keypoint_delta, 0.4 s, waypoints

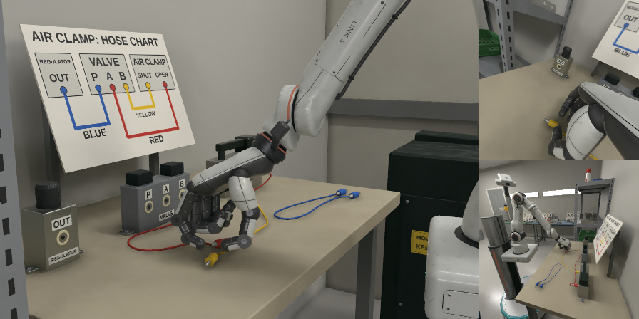R -46 321 829, -8 96 -28, -97 0 25, 13, tips 24 42 154, 24 91 157, 9 61 105, -14 57 94, -30 56 85. Base. Camera 338, 0 19 98, 100 0 0

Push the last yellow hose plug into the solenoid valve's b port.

R498518495492500500508500496t500505500i501494500m500501500r500500499l500500500 B500500500
